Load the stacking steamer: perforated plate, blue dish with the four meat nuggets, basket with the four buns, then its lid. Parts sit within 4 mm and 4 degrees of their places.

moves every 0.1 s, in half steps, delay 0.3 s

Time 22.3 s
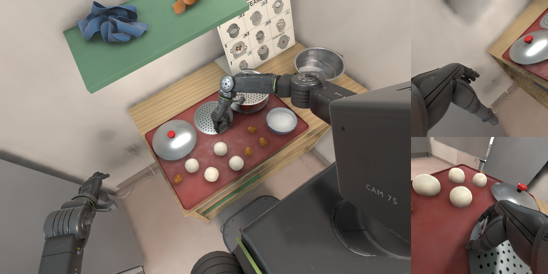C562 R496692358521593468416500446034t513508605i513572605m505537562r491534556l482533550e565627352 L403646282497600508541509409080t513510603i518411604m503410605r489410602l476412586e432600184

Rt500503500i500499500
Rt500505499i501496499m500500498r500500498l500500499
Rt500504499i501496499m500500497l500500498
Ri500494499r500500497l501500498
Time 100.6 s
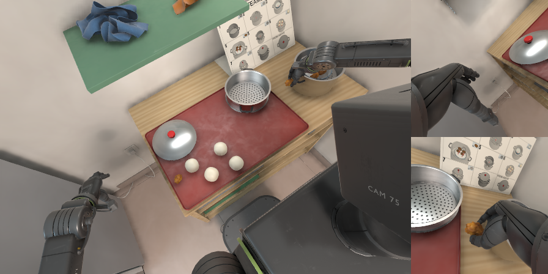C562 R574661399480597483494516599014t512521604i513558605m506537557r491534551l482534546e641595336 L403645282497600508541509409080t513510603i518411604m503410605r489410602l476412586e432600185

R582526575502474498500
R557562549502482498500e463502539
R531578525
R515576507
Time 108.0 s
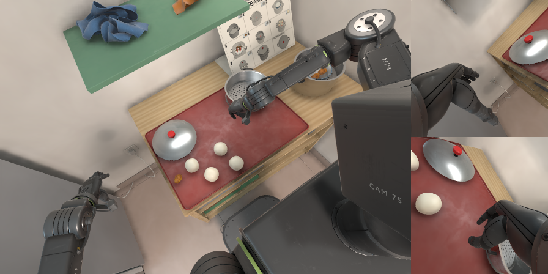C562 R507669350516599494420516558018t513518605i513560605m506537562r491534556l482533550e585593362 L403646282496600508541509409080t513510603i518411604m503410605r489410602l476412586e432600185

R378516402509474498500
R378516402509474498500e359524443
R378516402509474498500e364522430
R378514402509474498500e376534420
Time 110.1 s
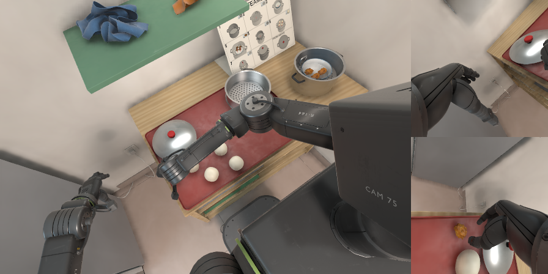C562 R445678302519597517403516520018t513518605i513560605m506537562r491534556l482533550e524617327 L403646282497600508541509409080t513510603i518411604m503410605r489410602l476412586e432600185

R502516498t500497500i500503500e502522490
R502536498i500504500e508542483
R504554501e511556478
R504560501e512558474
R504556501e512554472
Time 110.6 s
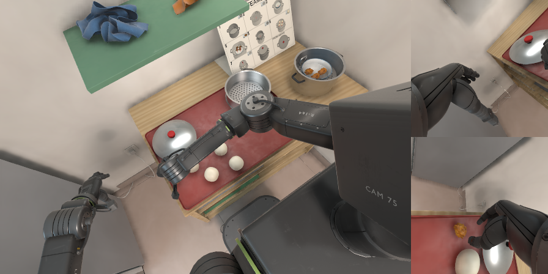C562 R445679302520597517403516521020t513517605i513562605m506537562r491534556l482533550e525620327 L403646282497600508541509409080t513510603i518411604m503410605r489410602l476412586e432600185

R504546499e508548471
R504528499
R502512498
hold
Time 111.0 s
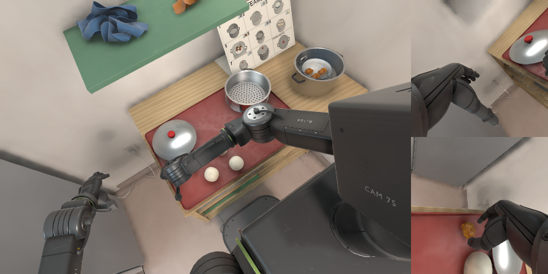C562 R445690302520596517403516521023t513515605i513564605m506537562r491534556l482533550e527630322 L403645282497600508541509409080t513510603i518411604m503410605r489410602l476412586e432600185

hold
R502500498500502500500t500504500i500498500
Rt500506500i500495500
hold
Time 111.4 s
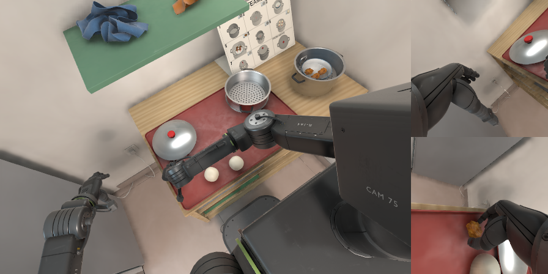C562 R445692302519597517403516521023t513515605i513564605m506537562r491534556l482533550e527631321 L403645282497600508541509409080t513510603i518411604m503410605r489410602l476412586e432600185

Rt500505500
Rt500504500i500495500
Rt500499500
R504500501t500502499i501497499
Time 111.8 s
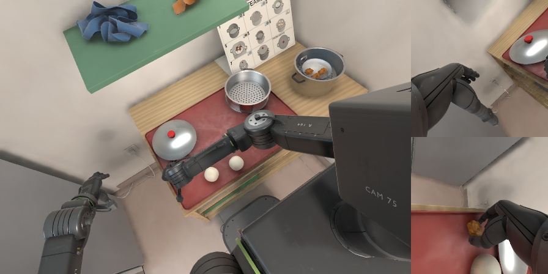C562 R445692302519597517404516521015t513521605i512560605m506537562r491534556l482533550e527631321 L403646282497600508541509409080t513510603i518411604m503410605r489410602l476412586e432600185

Rt500505499i501496499m500500498r500500498l501500499
Rt501507498m500500497l501500498
Rt500506499r500500497
Rm500500497l500500498
Ri500496499r500500498
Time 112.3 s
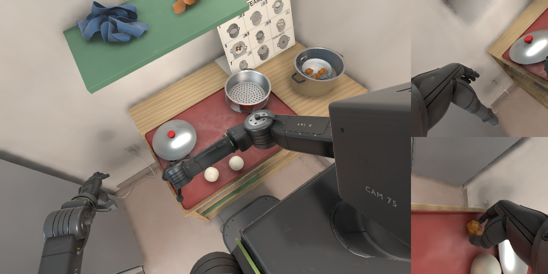C562 R445692302520597517404516521014t513521604i513558605m506537561r491534554l482533549e527631321 L403646282497600508541509409080t513510603i518411604m503410605r489410602l476412586e432600185

Rr500501498l500501499
hold
R502494498
R502476498
R502456500
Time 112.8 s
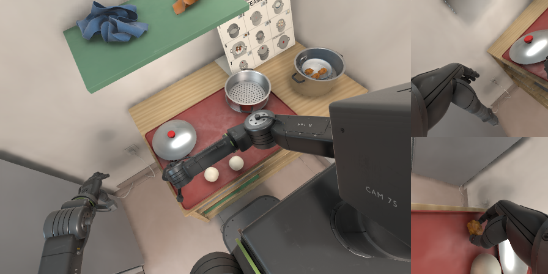C562 R445692302520597517404516521013t513522604i512558605m506537558r492534552l482534547e527631321 L403646282497600508541509409080t513510603i518411604m503410605r489410602l476412586e432600185

R502440500
R502440500
R504456499
R502478498
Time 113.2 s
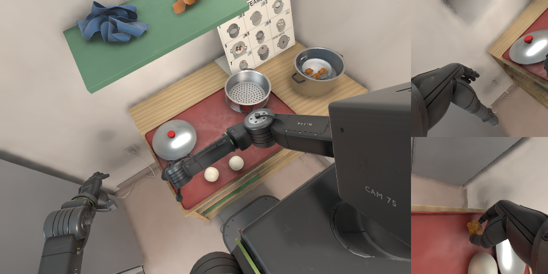C562 R445688302520597517404516521013t513522604i512558605m506537558r492534551l482534546e527629323 L403646282497600508541509409080t513510603i518411604m503410605r489410602l476412586e432600185

hold
hold
hold
R511480506
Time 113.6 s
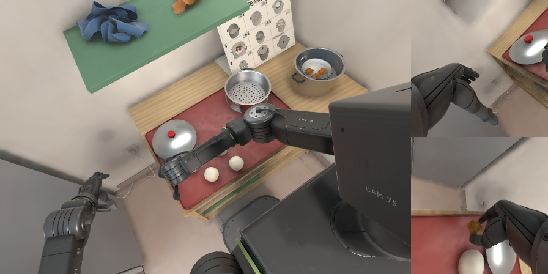C562 R445681302520597517404516521013t513522604i512558605m506537558r492534551l482534546e527627324 L403646282497600508541509409080t513510603i518411604m503410605r489410602l476412586e432600185

R521466515500502500500e508474530
R548464535500504500500e526464559
R572474553500508500500e549474574
R597480572500510500500e571468589
